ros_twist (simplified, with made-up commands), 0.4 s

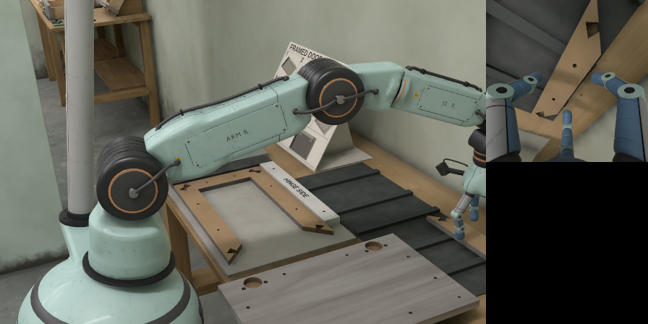R 652 -133 33, 0 0 -100, 100 -2 0, 84, tips 0 -50 147, 43 25 147, -43 25 146. Base. Camera -208 -932 699, 35 84 -41, 91 -41 -5

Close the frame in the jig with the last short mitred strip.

twist: {linear: {x: 0.001, y: 0.000, z: -0.022}, angular: {x: 0.00, y: 0.00, z: 0.00}}
gripper: {position: 0.084}
thumb: {thumb_x: 0.000, thumb_y: 0.000, thumb_z: 0.000}
index: {index_x: 0.000, index_y: 0.000, index_z: 0.000}
middle: {middle_x: 0.000, middle_y: 0.000, middle_z: 0.000}
cmd_vel: {linear: {x: 0.000, y: 0.000}, angular: {z: 0.000}}
